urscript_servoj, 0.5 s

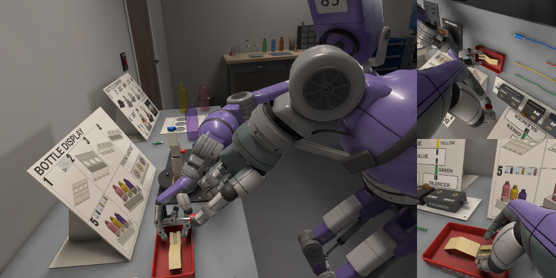R joints 110 -2 -90 66 -130 45 -89, 607 238 893, -4 57 -82, 100 7 0, 18, tips 14 24 124, 15 70 126, 6 43 72, -10 41 64. L joints 110 83 -48 100 94 -81 -103, 522 446 1117, 77 37 -52, -1 82 57, 1, tips 15 -35 124, 16 -59 126, 7 -44 66, -10 -42 59. Torso joints 366. Base. Camera 504 721 1354, 0 -91 -41, -100 3 -7
servoj([1.9206, -0.0415, -1.5708, 1.1588, -2.2748, 0.7782, -1.5573]) # right
rq_move(206) # right
set_thumb([0.014, 0.024, 0.124]) # right
set_index([0.015, 0.070, 0.126]) # right
set_middle([0.006, 0.043, 0.072]) # right
set_ring([-0.010, 0.041, 0.064]) # right
servoj([1.9232, 1.4475, -0.8317, 1.7462, 1.6479, -1.4163, -1.7913]) # left
rq_move(251) # left
set_thumb([0.015, -0.035, 0.124]) # left
set_index([0.016, -0.059, 0.126]) # left
set_middle([0.007, -0.044, 0.066]) # left
set_ring([-0.010, -0.042, 0.059]) # left
set_torso([0.366])
set_base([0.000, 0.000, 0.0000])

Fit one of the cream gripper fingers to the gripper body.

servoj([2.1498, 0.0254, -1.5381, 1.4485, -2.1521, 1.1638, -1.4975]) # right
set_thumb([0.015, 0.023, 0.124]) # right
set_index([0.015, 0.069, 0.126]) # right
set_middle([0.006, 0.043, 0.074]) # right
set_ring([-0.010, 0.040, 0.066]) # right
rq_move(255) # left
set_thumb([0.015, -0.041, 0.123]) # left
set_index([0.016, -0.053, 0.124]) # left
set_middle([0.007, -0.044, 0.065]) # left
set_base([0.000, 0.000, -0.0003])
